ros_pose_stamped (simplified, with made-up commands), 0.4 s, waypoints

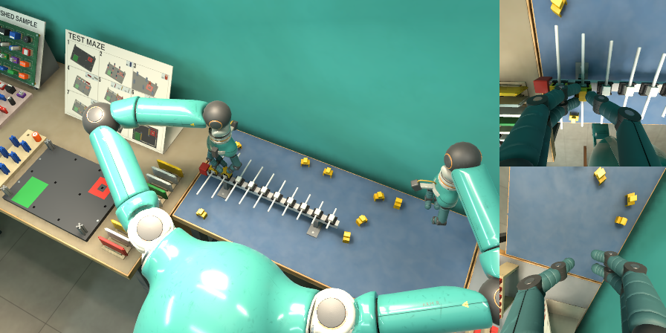R 481 -356 168, 0 0 -100, 93 38 0, 24, tips 0 -21 146, 12 20 147, -12 20 147. L 412 219 109, 0 0 -100, -4 -100 0, 7, tips 0 13 145, 12 -11 146, -12 -11 147. Base. Camera -244 -263 1262, 49 30 -82, 45 -89 -5
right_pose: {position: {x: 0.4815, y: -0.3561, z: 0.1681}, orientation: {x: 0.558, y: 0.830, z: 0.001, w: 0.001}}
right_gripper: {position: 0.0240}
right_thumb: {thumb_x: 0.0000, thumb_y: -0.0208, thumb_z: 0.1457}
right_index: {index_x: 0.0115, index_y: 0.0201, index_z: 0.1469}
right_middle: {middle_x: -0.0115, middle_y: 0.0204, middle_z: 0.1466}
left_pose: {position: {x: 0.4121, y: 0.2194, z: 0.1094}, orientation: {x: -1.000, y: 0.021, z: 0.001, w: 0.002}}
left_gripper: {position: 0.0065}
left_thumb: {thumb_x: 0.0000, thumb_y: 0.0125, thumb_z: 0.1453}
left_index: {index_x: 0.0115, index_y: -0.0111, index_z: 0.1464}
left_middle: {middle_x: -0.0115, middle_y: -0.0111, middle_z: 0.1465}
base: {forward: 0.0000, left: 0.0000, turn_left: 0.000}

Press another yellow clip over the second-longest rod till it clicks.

right_pose: {position: {x: 0.4813, y: -0.3562, z: 0.1682}, orientation: {x: 0.558, y: 0.830, z: 0.001, w: 0.001}}
right_gripper: {position: 0.0237}
right_thumb: {thumb_x: 0.0000, thumb_y: -0.0207, thumb_z: 0.1456}
right_index: {index_x: 0.0115, index_y: 0.0202, index_z: 0.1468}
right_middle: {middle_x: -0.0115, middle_y: 0.0205, middle_z: 0.1466}
left_pose: {position: {x: 0.4117, y: 0.2194, z: 0.0929}, orientation: {x: -1.000, y: 0.021, z: 0.000, w: 0.002}}
left_gripper: {position: 0.0000}
left_thumb: {thumb_x: 0.0000, thumb_y: 0.0017, thumb_z: 0.1409}
left_index: {index_x: 0.0115, index_y: -0.0026, index_z: 0.1430}
left_middle: {middle_x: -0.0115, middle_y: -0.0027, middle_z: 0.1431}
base: {forward: -0.0002, left: -0.0002, turn_left: 0.000}
